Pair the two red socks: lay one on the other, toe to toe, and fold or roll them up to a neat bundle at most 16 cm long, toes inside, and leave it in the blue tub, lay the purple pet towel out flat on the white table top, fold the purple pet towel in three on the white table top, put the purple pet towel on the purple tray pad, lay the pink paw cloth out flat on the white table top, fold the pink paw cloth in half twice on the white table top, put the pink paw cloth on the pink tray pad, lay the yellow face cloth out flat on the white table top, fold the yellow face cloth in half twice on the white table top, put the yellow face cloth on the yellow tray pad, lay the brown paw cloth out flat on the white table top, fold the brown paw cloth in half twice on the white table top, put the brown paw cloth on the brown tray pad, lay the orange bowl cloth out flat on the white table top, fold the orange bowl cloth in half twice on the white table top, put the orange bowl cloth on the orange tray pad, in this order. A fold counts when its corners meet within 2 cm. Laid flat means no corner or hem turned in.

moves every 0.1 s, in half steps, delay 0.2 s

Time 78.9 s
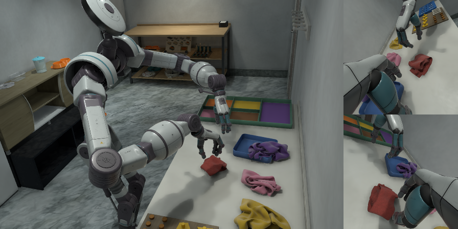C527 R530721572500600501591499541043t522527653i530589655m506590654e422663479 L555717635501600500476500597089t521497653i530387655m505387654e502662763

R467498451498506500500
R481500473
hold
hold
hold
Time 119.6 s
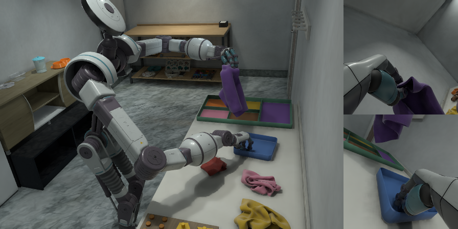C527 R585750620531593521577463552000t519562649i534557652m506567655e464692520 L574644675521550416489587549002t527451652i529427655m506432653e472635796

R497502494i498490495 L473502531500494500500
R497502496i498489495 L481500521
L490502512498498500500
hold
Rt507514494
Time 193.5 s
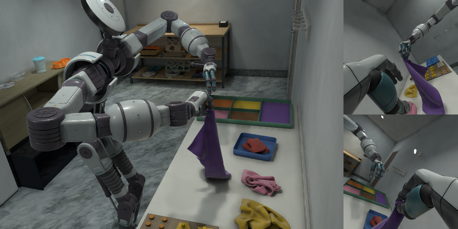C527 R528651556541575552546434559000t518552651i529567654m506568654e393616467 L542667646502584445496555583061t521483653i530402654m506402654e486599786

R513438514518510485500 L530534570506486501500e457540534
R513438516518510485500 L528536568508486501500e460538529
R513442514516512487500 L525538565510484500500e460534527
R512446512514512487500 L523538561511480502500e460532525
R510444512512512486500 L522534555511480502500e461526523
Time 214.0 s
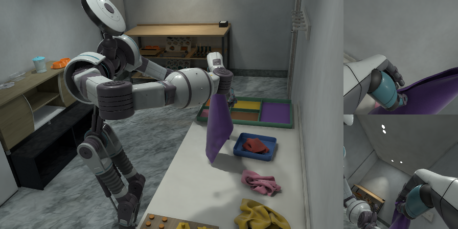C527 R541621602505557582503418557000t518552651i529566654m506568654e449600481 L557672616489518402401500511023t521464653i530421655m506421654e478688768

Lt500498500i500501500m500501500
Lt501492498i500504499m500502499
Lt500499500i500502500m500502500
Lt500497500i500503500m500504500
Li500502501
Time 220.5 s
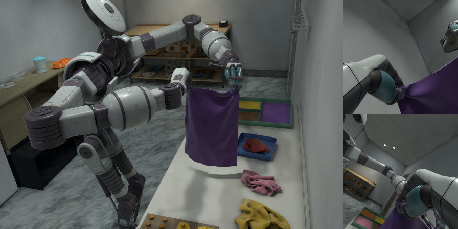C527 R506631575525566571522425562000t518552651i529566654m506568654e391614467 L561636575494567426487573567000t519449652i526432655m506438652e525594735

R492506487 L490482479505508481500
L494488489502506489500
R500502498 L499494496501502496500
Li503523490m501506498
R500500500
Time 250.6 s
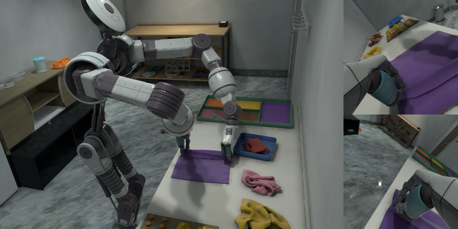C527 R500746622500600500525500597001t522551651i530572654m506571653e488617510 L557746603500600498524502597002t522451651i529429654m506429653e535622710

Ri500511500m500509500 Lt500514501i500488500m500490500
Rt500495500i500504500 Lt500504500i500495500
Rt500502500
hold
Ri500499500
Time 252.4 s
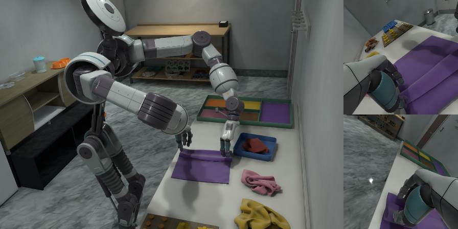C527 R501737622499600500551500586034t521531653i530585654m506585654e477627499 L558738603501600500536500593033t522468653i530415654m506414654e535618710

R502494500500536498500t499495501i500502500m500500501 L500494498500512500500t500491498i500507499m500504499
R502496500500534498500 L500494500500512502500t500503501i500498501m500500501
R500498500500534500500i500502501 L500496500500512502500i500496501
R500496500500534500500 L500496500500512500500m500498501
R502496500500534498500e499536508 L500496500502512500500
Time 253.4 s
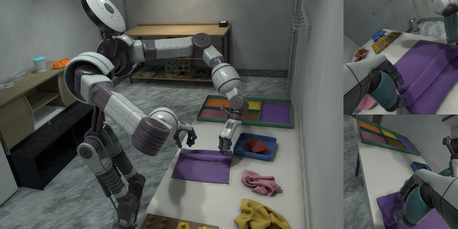C527 R501734621500600501592500539032t521532653i530584655m506584655e472649499 L558736603500600500555500584031t522468653i530416655m506416655e535621707

R500496502498534498500 L500498500500512500500
R500498502498534500500 L500498498500512500500
R502498500498534500500t501501500i500499500e517530529 L500496498500512502500
R500500500498534500500 L500498498500510502500
R500500500498534500500 L500498500502510500500
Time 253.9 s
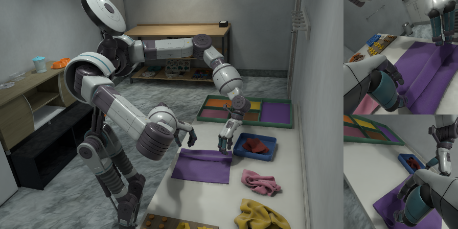C527 R502733621500600501600500508032t521532653i530584655m506584655e475657505 L558735603501600499564500577031t522468653i530416655m506416655e536622705

R500500500498532500500e518530531 L500500500502512500500
R500500502500532498500 L500498500500512500500
R502500502498534498500 L500500498500512500500
R500500500498534500500e514532536 L500500498500512500500
R500500500498534500500 L500498498500512500500
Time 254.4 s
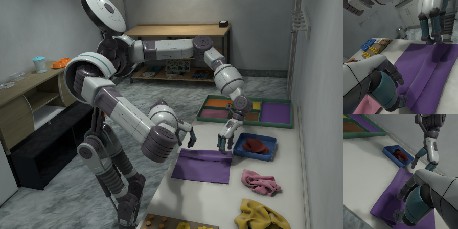C527 R502733621500600501597500477031t522533653i530583655m506584655e478666513 L557734603500600500571500570031t522468653i530416655m506416655e536623703

R500500500498534500500 L500500498500510500500
R500500500498534500500 L500500498500512500500
R500500502498534500500m500499500e510524535 L500498498500512500500t500499500m500501500
R500502502500532500500e534486535 L500498498502510500500
R502500502500528500500e557446535 L500500498502510500500
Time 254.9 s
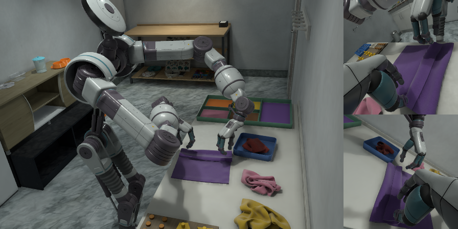C527 R502732620500600501587500451031t522533653i530583655m506584655e480673519 L557734602500600500578500563031t522468653i530416655m506416655e536624701

R502502500498524500500e556442531 L498504500500508500500
R502500500498518500500e541454525 L500500500500506500500
R500498500498510502500
hold
hold
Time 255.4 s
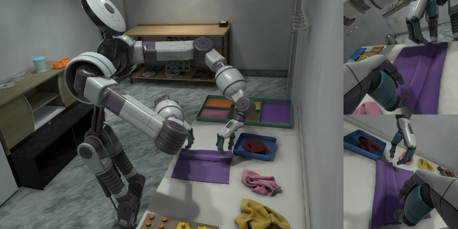C527 R503733621501600501572500431030t522533653i530583655m506583655e490664527 L557734602500600500583500556030t522467653i530416655m506417655e536624698

hold
R498506502e507490505 L502504502500502500500
R496512503e512486508 L501510506500506500500i500501500
R494516503 L501514508500508500500
R493520505500500498500 L501518508498510502500
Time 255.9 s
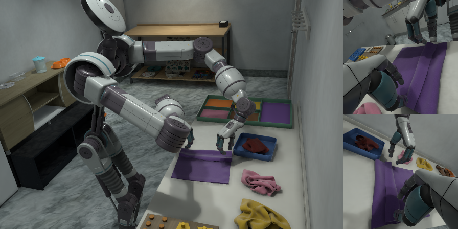C527 R502733621500600500572500430030t522533653i530583655m506583655e492662528 L557734602500600500584500555030t522467653i530416655m506417655e536625697

R493524505 L503520506498512502500
R495526505t500501500i500499500 L503524506500512500500m500501500
R496526503498500498500t500502500i500498500m500498500e502508510 L503526506500514500500
R494528503t500501500i500499500m500499500 L503526506500514500500
R496528503 L500526502500512500500
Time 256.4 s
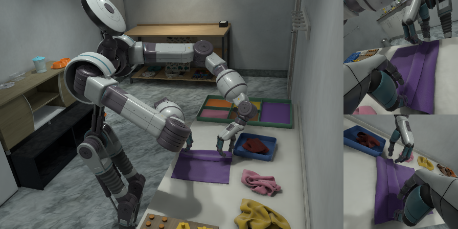C527 R501739622501600500572499430030t522533653i530583655m506583655e492666531 L558740604499600499589501546029t522467653i530417655m506417655e536630695

R498528502 L500526502500508500500
R500526500 L498526500
R500524500 L502522500
R500520500 L500518500
R500516500e500502502 L500516502
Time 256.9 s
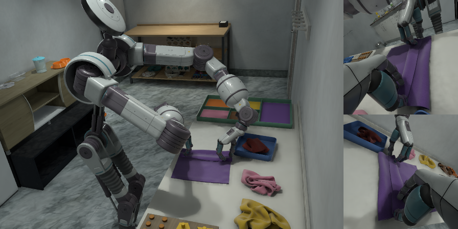C527 R500746622501600499572498430028t522534653i530582655m506582655e491669532 L558746605499600499592502539029t522467653i530417655m506418655e535635691

hold
Ri500501500m500501500 L500508500t500499500
hold
Rt499499500
Rt499500500i500499500m500499500 Lt500498500i500502500m500502500
Rt500504499i500498499 Lt500495499i500503499
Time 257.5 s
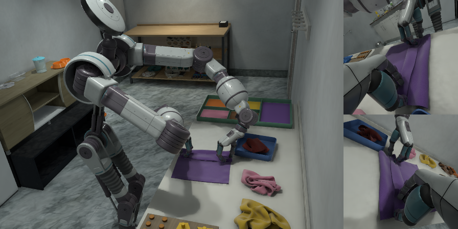C527 R500748622502600498572497430028t521534653i530582654m506582654e491669532 L558748605499600499592501539028t521467653i530418655m506418654e535636691

Rt501515497i500491498m500496499 Lt501487497i500509498m500504499
Rt503525492i500484495m500493497 Lt502479494i500513496m500506497
Rt503526491i500482495m500491497 Lt502479493i500515495m500507497
Rt502519493i499486496m500491498 Lt502479492i499516494m500508497
Ri499487496 Li499515495
Rt502516494i499486496m500493499 Lt502490497m500505499
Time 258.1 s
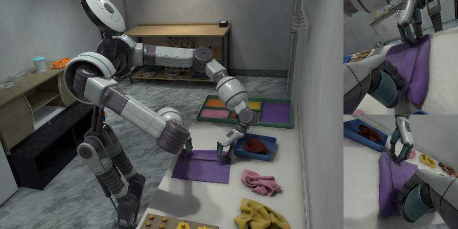C527 R500748622502600498572497430004t523551649i530573652m506577652e491669532 L558749604498600499592502539000t523445647i530428651m506426652e535637691

Rt502517493i500485495m500493498 Lt502492497i500510497m500504499
R496506503i500484494m501492498 Lt502490497i500511497m501505499
Rt502519493i500483494m501492498 L502504502t502489496i500512496m501506499
Li500513496
Rt502519492 Lt502488495i500514495m500506499
Rt502520491i499481493m500492497 Lt502487495
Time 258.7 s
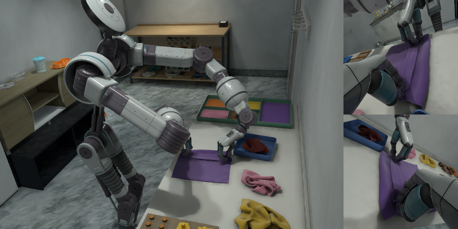C527 R500748622502600498572497430001t523552650i530573653m506573653e491669532 L558749604499600499592502539000t523441647i530432652m507431652e535637691

Lt502486494i499514494m500506498
Li499515494
Lt502486494m500505498
hold
Lt502486494i499516494
Lt502485493m500503499
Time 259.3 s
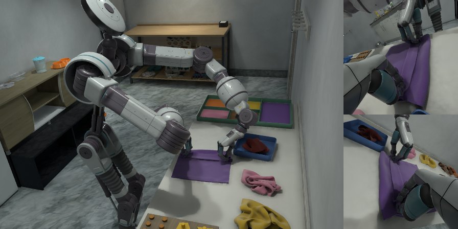C527 R500748622502600498572497430001t523552650i530573654m506572653e491669532 L558748605499600499592502539000t523441648i531433653m506436651e535637691

Rm500492497
Li498516493
Rt502521491 Lt502484493i498517493m500503499
hold
Ri500480493 L502504502
R498502502 L502500502
R498496502 L503496504t502484492
R499490504t502522491 L503488506m500503499
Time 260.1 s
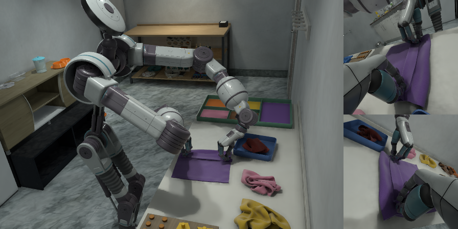C527 R500748622502600498572497430000t523551650i531573654m505571652e491669532 L558748604499600499592502539000t523440648i532434653m506438650e535636691

R499484506i498480492 L501482506i497517493
R499478506m501493498 L501476506t503485493
R501474504t502523490 L501476506
R501476504e509486503 L501476504
R501478506i500479492m500493497 L499478504t504484493i497516492m501503499
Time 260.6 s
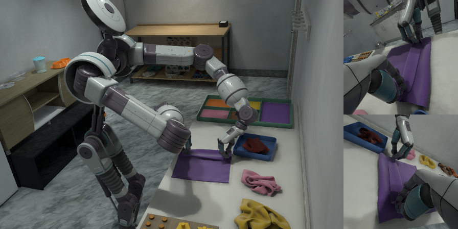C527 R500743623502600499572498430000t522551651i529573654m506570653e491668533 L558743606499600499592501539000t521439648i532435653m506439651e536633694

R501482506 L501484504
R500488502 L502488502
R500496500t502524490m501493497 L500494500i498517492
Lt504484492
R500500500
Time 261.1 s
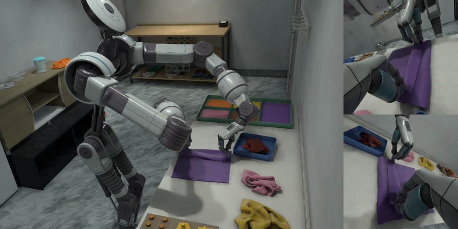C527 R501739624502600499572498430000t523551651i530572655m506569653e493666533 L558739607499600499592501539000t521438648i532435653m506438651e536630695

Ri499478491 Li496515493
Rt502524489m500492496 Lm500504498
hold
L498502500t503489494i496511494m500501499
L496502499500502500500t502506501i497499499m500491502
L493502497500504502500t501524505i499484502m500483503
L489502496500504502500t502530506i500479502m500477504
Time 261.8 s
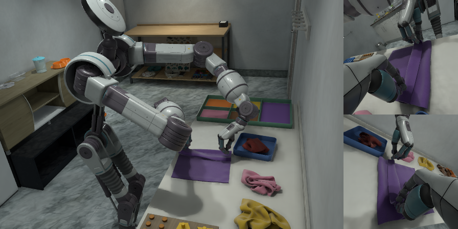C527 R501739624501600499572498430000t523551651i530572655m505569653e493666533 L558739607499600499592501539000t520438648i531436653m506438651e536630695

L489504496500504500500t502528506
L489506498500504500500t500516502m500490501
L491508497500506502500
L491510497
L495510497498504502500
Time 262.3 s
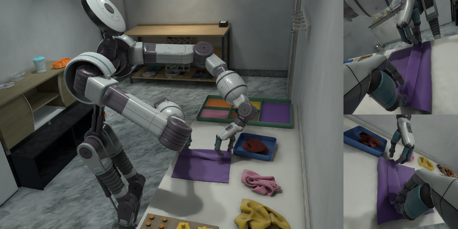C527 R501739624501600499572498430000t523551651i530572655m505569653e493666533 L556740606498600499593502536033t522468653i530415655m506414655e536631694

L498510498
L498514500500502500500
L500520500
L500520500
L500518500
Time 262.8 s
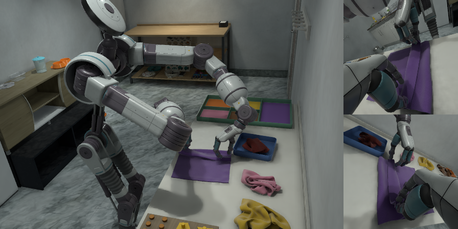C527 R501739624501600499572498430000t523551651i530572655m505569653e493666533 L555743605497600499594503533036t521470654i530414655m506414655e536634692

L500510500
L500506500
hold
hold
hold
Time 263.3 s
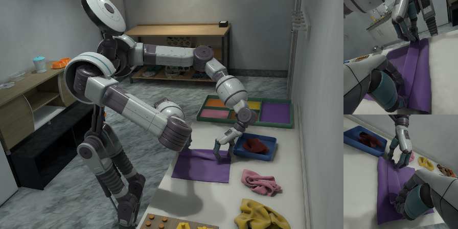C527 R501739624501600499572498430000t523551651i530572655m505569653e493666533 L555746605497600499594503533036t521470654i530414655m506414655e536635692

L500504500
L500508500
L500512500
L500512500
L500512500
L500512500
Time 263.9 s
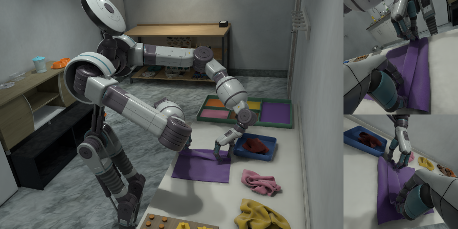C527 R501739624501600499572498430000t523551651i530572655m505569653e493666533 L555748605497600499594503533036t521470653i530414655m506414655e535637691

Li500499500
Lt500501500
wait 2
Li499501500m500501500
Lt500497499i500503499m500502499
Lt501491499i500507499m500504499
Lt501485497i500510498m500505499
Lt502482496i500511497m500505498
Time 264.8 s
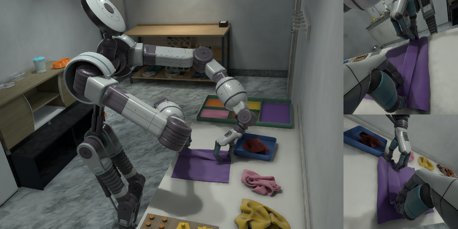C527 R500739624501600499572498430000t523551651i530573655m505569653e493666533 L555748605498600499594503533034t521469653i530415654m506415654e535637691

L498508500t502477493i499515495m500508497
R500500500 Lt502485495i499512496m500506498
Lt502487496i499512497m500505499
Lt502489496i500512497m500504500
Lt503487495i500513496m500505499
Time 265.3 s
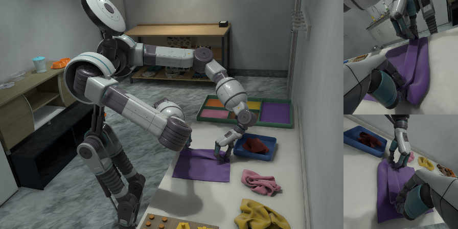C527 R500739624502600499572498430000t523551651i530573655m505569653e493666533 L555749605497600499594503533005t521450649i529425652m506424652e535637691

Lt503485495i500515496m500506499
Lt503485495
Lt503483494i500516495m501506499
L502506502t503482493i499517494m501507498
Lt503481493i499518494
Lt503480492m500507497
Li500519493m500508497
Lt503479491
hold
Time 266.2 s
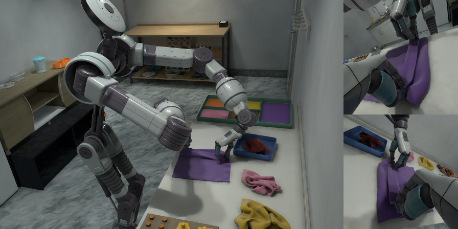C527 R500739624502600499572498430000t522551651i530573655m505569653e493666533 L555749605497600499594503533001t522449650i531427654m506428653e535637691

Li499520492
hold
Lm501508497
hold
hold
Lm500508497
hold
Lt503478491i498520493
L502508502
hold
Lt503477491i499521492m501509497
Lt503476490
hold
Lm500509496
hold
Lt503475490
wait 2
Lt503475489i498522491m501510496
hold
Li499523491
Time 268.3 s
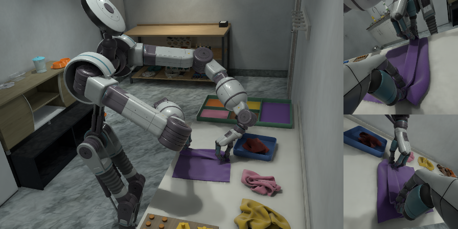C527 R500739624502600499572498430000t522551651i530573655m505569653e493666533 L555748605497600499594503533000t521449651i529427655m506430654e535637691

hold
hold
hold
hold
Lt503474489
hold
hold
Lm500510495
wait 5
L503504504
L503498506
L505490507
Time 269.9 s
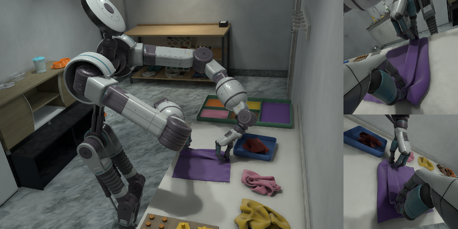C527 R500739624502600499572498430000t522551651i530573655m505569653e493666533 L555748605497600499594503533000t522449652i531427655m505430654e535637691

L506482509
L508474509
L506472509
L506472509
L506476509
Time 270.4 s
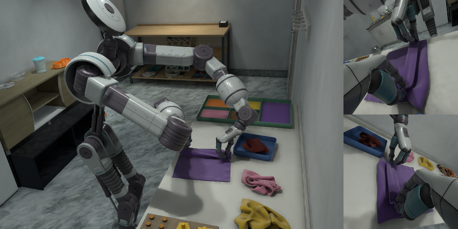C527 R501739624502600499572498430000t522551651i530573655m505569653e493666533 L556743607497600499594503533000t522449652i531428655m505431654e536633694

L505482507m501509496
L503488506
L502492502i498523491
hold
L500500500
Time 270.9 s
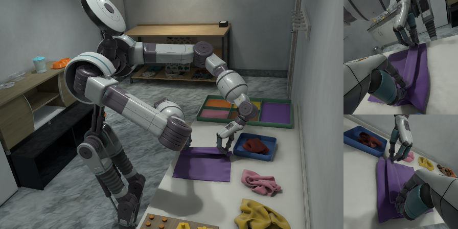C527 R501739624502600499572498430000t522551651i530573655m505569653e493666533 L557738609497600499594503533000t522450652i530428655m505431654e536630696

Li500524490
L500500502t504473488
R501492506500496500500e511484506 L503494506m501509495
R502484514500492502500e523466514 L504486513m501509496
R506476523500490502500e532450521 L506478521
R507472529500486502500e531452525 L505474530502502498500
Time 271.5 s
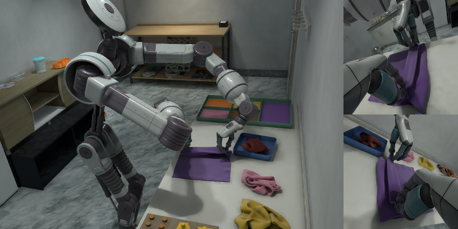C527 R501738625502600499573498432000t522551651i530573655m505569653e495663534 L557737610497600499594503533000t523450652i531428655m505432653e536629698

R508468535500484502500e533446529 L506472533m501509496
R506470537502484502500e536440534 L506474537502500498500
R509476541502482502500 L509478539e498472533
R509484543500482502500 L509486543500500498500
R509490543500484502500e515484530 L511492543
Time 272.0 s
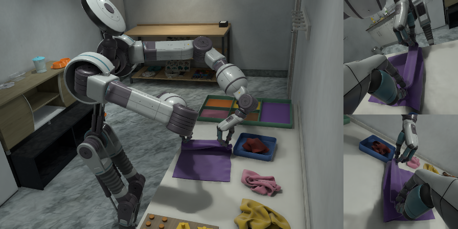C527 R503731633501600500581499442000t522551651i530573655m505569653e504649543 L559730618499600500595501533000t523450652i531428655m505433654e536623706

R508496545502484500500 L509498543502500498500
R508500545502484500500m501493497 L512500545
R506502546500484500500 L512500547
R508500543500484500500e514492534 L512500545
R507502541500486500500t502525489 L511502541
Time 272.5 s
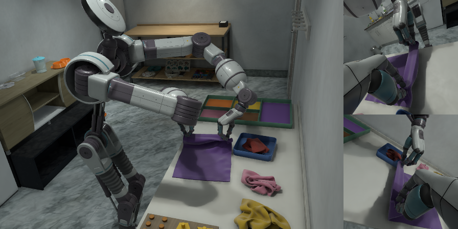C527 R505729645500600500589500455000t523551651i530573655m506569653e507647551 L561729630500600500595499533000t523450652i531428655m505433654e534620714

R506502533502490502500 L510502535
R502502526502492502500 L506502525
R500500512m500492497 L504500513
hold
hold
